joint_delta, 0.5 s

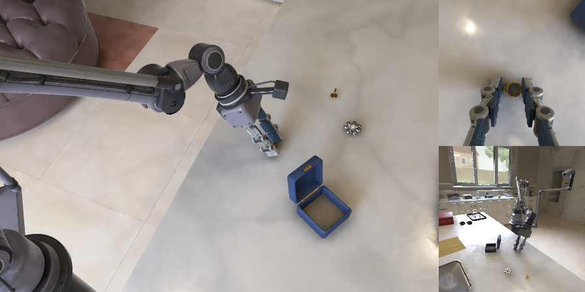R joints -18 27 131 -25 73 -122, 529 74 922, 40 -29 -87, -59 -81 0, 26. Camera 309 -343 1567, 15 57 -81, 93 -36 -8

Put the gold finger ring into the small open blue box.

R545523401533522504487
